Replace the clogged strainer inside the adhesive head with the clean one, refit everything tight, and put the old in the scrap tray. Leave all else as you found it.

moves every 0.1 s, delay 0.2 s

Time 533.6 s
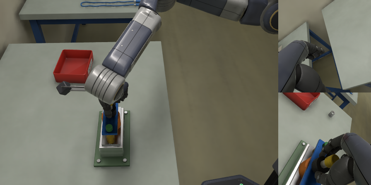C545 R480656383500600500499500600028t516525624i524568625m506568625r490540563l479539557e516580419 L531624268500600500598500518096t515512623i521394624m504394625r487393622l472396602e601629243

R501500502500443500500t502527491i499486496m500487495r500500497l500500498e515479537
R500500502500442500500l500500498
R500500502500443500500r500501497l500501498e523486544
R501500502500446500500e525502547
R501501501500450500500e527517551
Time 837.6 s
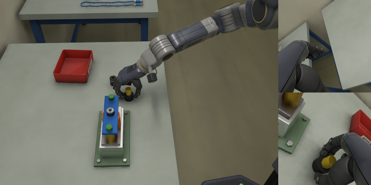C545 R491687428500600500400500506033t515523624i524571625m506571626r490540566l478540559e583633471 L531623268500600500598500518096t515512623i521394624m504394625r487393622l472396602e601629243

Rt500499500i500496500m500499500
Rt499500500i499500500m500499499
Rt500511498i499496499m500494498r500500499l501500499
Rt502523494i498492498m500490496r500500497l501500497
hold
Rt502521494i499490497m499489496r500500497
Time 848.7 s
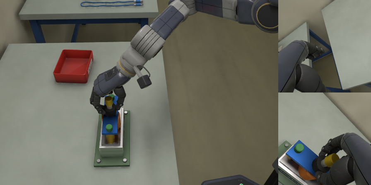C545 R480655383500600499400500502027t515526624i524568625m506567625r490543556l478542551e536610457 L531623269500600500598500518096t515512623i521394624m504394625r487393622l472396602e601629243

R500500500501558500500e470505447
R500500500501559499500e472490450
R500500500501559499500e472467453
R500500500501558499500e476452458
R500499500501546499500t503515496i498493498m500494498e485460467
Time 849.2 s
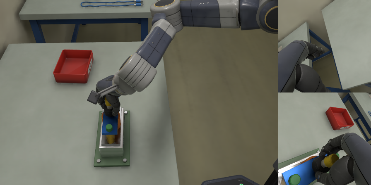C545 R480656383500600499447501585027t514526624i524568625m506567625r490543556l478542551e523610436 L532623268500600500598500518096t515512623i521394624m504394625r487393622l472396602e601628243

R500498501500522499500t501501500i500499500m500499500e493477482
R500498501499494499500t501498500i500501500m500501500e498474500
R500499502500466500500t501497500i500502500m500502500e503465515
R501499502500448500500t501497500i500504500m500503500
R503499502500443499500t500495500i500505500m500504500r500499502l500499501
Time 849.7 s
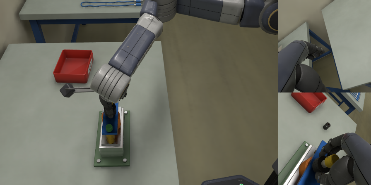C545 R479656383499600500472500596032t514523624i524569625m505570625r490543556l478542551e517587426 L531624268500600500598500518096t515512623i521394624m504394625r487393622l472396602e601629243

R502500502500443499500i500502500m501503500r500498504l500499504
R501500502500443499500t500498500i500501500r500497505l500498506e524487546
R501499501500444500500r500498506l501499505
R501499501500446500500t501501500r500500504l500500502e530492542
R501499501500450500500i499500500r500500504l501500502
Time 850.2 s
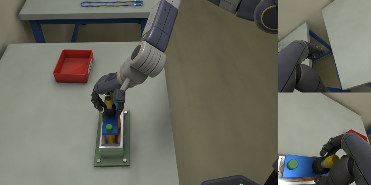C545 R479656383500600500402500519040t514519624i524573625m506573625r490540561l478540556e528580451 L531623268500600500598500518096t515512623i521394624m504394625r487393622l472396602e601629243

R501499501500460500500r500500502l500500502e520492521
R500499501499468500500r500500502
R499499501499471500500r500500502
R499499501499472500500l501500501
R499499502499473500500
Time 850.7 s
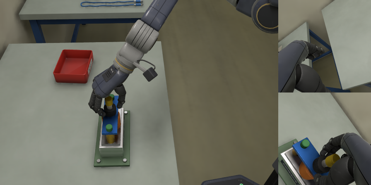C545 R480655383501600500413501451039t515519624i523573625m506573625r490540565l478540558e537576461 L531623268500600500598500518096t515512623i521394624m504394625r487393622l472396602e601629243

R500499501500473500500
R500499500500472501500l500499501e502543507
R501499499499471501500e502557502
R501499500500465500500e496560490
R500500501501457500500e486550476
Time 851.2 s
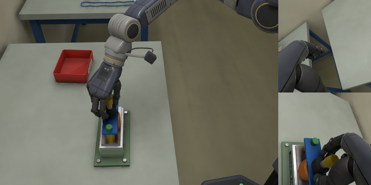C545 R479655383500600499455499411039t515519624i523573625m506573625r490540566l479539560e540594466 L531623268500600500598500518096t515512623i521394624m504394625r487393622l472396602e601629243

R501501500500451500500
R501500499500446500500
R501499499501443501500t500505500i500496500m500495500e462488453
R501499499501443501500
R501498499501456500500t500505500m500495500
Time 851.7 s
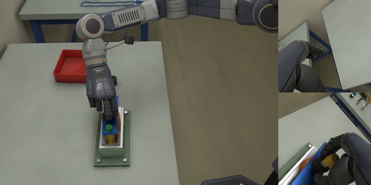C545 R479656383500600499546499411038t515520624i523573625m506573625r490540566l479539560e527606447 L531624268500600500598500518096t515512623i521394624m504394625r487393622l472396602e601629243

R501498500501480500500t500501500i500496500m500499500
R501498501t499500500m500501500
Rt500501500i500501500m500499500
Rt501512497i500497499m500494498r500500499l500501499
Rt502522494i499492498m500490497r500500497l501500497
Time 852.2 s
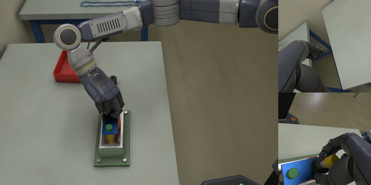C545 R480655383500600499577499436032t515522625i524569625m506569625r490540566l479539560e521603436 L531623268500600500598500518096t515512623i521394624m504394625r487393622l472396602e601629243

Rt503525492i499489497m499488495
R501499501500514500500t502519495i499491498m499490497r500500497l501501497e504499512
R501500501500537500500i499490498r500500497l501501497
R501500501501552501500t502521494i498489497m500489496r500500497
R501500501500557501500t502525493i498488497m500488496r500500497l500500498e535513546
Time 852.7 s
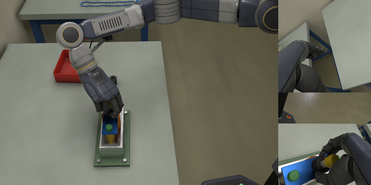C545 R479655383500600500557500418028t515525624i524569625m506567625r490540562l479540556e525604444 L531624268500600500598500518096t515512623i521394624m504394625r487393622l472396602e601629243

R501500501499555500500t503527491i498487496m500487495r500500497l500500498
R501500501499550500500l500500498e527498530
R501500501500545500500r500501497l500501498
R501500500500541501500l500501498
R501500500500539501500e508492509
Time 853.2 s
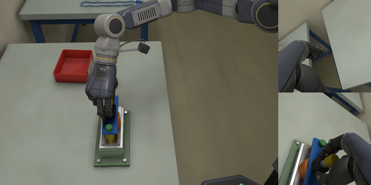C545 R479655383501600500462500407028t515525624i523568625m506567625r490540558l479540553e540606464 L531623268500600500598500518096t515512623i521394624m504394625r487393622l472396602e601629243

R501500500500538500500
R501500500500538499500r499501499l500501499
R501500500500538500500
R501500500500539500500
R501500500500545500500r500502499e478508477
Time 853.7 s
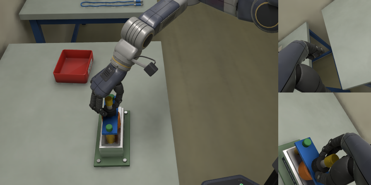C545 R479655383500600500413500450028t515525624i523568625m506567625r490541557l478541551e542602466 L531623268500600500598500518096t515512623i521394624m504394625r487393622l472396602e601629243

R501500500500551500500
R500500500500555500500e466507455
R500500500501558499500
R500500500501558499500e470504446
R501500500501558499500e473484451
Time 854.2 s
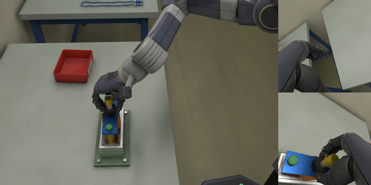C545 R480655383500600499413501550028t514525624i523568625m506567625r490543556l478542551e527608446 L532623268500600500598500518096t515512623i521394624m504394625r487393622l472396602e601629243

R501500500501558499500t506528491e476468454
R501500500501558499500t505525492i499489497m500489496e481465455
R500499500501540499500t502512497i499495499m500495498e489472469
R500499500500514499500t499500500i500501500m500501500e496481488
R500499500499484500500t500498500i500502500m500501500e501473505
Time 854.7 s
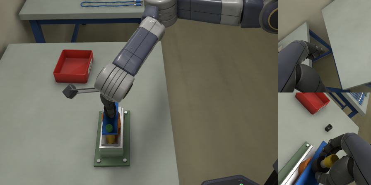C545 R480656383500600500494500600028t513525624i523568625m506567625r490543556l478542551e516594424 L531624268500600500598500518096t515512623i521394624m504394625r487393622l472396602e601629243

R500499501499459500500t501497500i500502500m500502500e505468520
R501499502500446499500t501496500i500503500m500502500e510473531
R503500502500443499500i500502500m500502500
R502499502500443499500t500497500i500501500
R501499501500443500500m500502500r500499502l500499501
